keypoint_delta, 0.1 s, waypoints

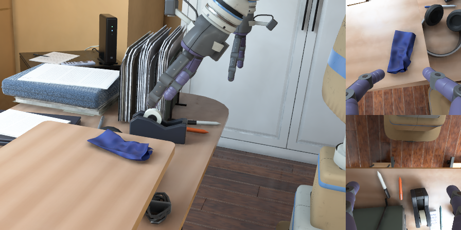R 185 271 1097, 0 100 0, -29 0 -96, 126, tips 0 -74 146, 0 74 147. L 0 223 681, -50 86 8, 35 12 93, 56, tips 0 37 146, 0 -36 146. Camera 1222, 2 35 94, 100 -7 0

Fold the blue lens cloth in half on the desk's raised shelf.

R500500500500500501499500501 L489445501503498513500502504t500502500i500497500
